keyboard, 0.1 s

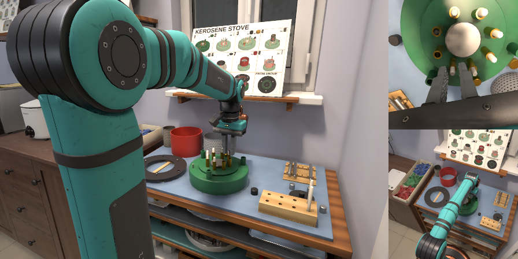R 119 328 750, 0 100 1, -84 0 54, 19. Camera 449, -1 31 95, 100 3 0

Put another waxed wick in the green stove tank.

> z7
